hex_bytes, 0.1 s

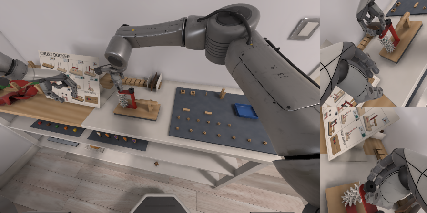R -212 360 495, 2 100 2, -55 0 84, 22, tips 15 31 134, 26 70 135, 7 69 136, -11 46 60. L -402 327 376, 0 100 0, -63 0 -78, 30, tips 15 -28 135, 26 -74 136, 7 -74 135, -11 -44 71. Base. Head 0 46. Camera 531, 0 72 70, 100 0 0

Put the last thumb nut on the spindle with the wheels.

800800800807813800EE6800800800800800800800800800800800800800800800800800800B67800800800800800800800800800800800800800800800800800
